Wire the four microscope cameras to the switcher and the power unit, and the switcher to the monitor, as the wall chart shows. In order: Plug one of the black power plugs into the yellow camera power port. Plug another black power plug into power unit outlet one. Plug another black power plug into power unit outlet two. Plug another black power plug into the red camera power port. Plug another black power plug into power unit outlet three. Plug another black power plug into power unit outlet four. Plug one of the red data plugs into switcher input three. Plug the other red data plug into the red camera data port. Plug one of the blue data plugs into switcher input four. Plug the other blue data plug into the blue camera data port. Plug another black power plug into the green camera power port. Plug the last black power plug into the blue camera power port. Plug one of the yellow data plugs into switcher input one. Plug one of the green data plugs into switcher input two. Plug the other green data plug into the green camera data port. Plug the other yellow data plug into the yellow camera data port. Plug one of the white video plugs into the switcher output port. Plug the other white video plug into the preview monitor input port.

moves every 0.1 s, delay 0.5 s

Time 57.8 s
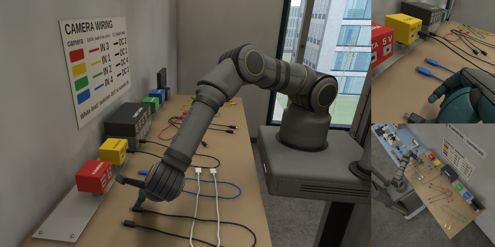C524 R471616384453588510521500598017t513518604i513560605m505537562e533530399

hold
Rt500502500i500499500
Rt500504500i500497500
hold
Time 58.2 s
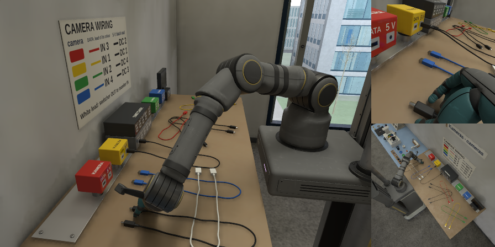C524 R471621383452587509521501598017t513519604i513560605m505537562e532535397

Rt499504500i500496500
R500501502t499503500i500496500
Rt499503500
Rt499504500i500496500
Ri500496500
Rt499504500i500496500
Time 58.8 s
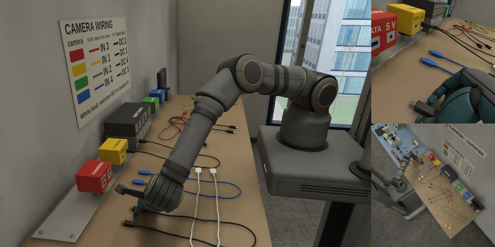C524 R471621383452587509521501598013t514522604i513558605m505537562e532535397

Rt499504500i500496500
Rt499504500i500495500
R500500501t498505500i500495500
R500495501t499505500i501495500
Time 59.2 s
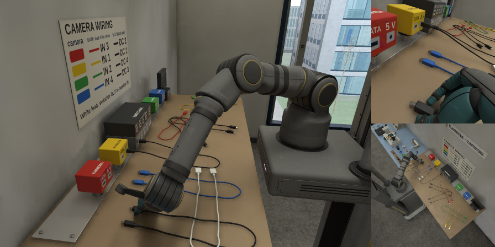C524 R471621383452587509521501598008t514525604i513554605m505537562e532535397

R500488501t499506498i501494498
R500477503t501515494i503485493m500500498
R502467505t502519492i503481491m500500497
R507464512t501512496i501489496
